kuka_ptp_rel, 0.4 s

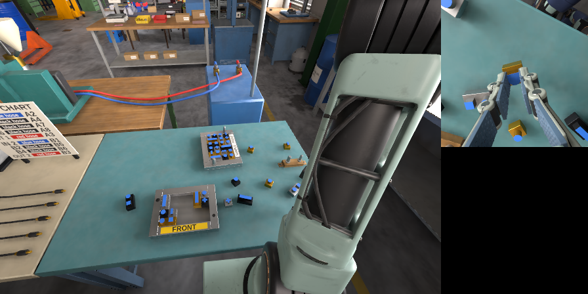R joints 14 21 -27 137 22 27 79, 282 -202 84, -1 1 -100, -66 75 1, 17. Torso joints 415. Base. Camera 1 128 702, 69 -6 -72, -8 -100 0

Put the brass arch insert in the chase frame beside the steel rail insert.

PTP_REL {A1 -7.60, A2 -3.81, A3 1.73, A4 3.67, A5 -5.09, A6 -1.31, A7 -0.39}
GRIP(7.6)
